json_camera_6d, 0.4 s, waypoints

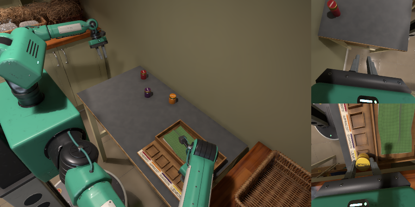R 127 286 794, -12 63 77, 76 -44 48, 41. L -350 -315 1341, 26 88 41, -77 44 -47, 22. Base. Camera 863, 3 -71 -71
{"right": {"position": [0.127, 0.286, 0.794], "rotation": [-0.643, -0.638, 0.423, 0.756, -0.443, 0.482], "gripper": 0.041}, "left": {"position": [-0.350, -0.315, 1.341], "rotation": [0.591, 0.191, -0.784, -0.766, 0.440, -0.470], "gripper": 0.022}, "base": [0.000, 0.000, 0.000]}

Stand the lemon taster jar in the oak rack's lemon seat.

{"right": {"position": [0.127, 0.302, 0.809], "rotation": [-0.644, -0.636, 0.425, 0.756, -0.442, 0.483], "gripper": 0.030}, "left": {"position": [-0.350, -0.315, 1.342], "rotation": [0.591, 0.190, -0.784, -0.766, 0.439, -0.470], "gripper": 0.022}, "base": [0.000, 0.000, 0.000]}
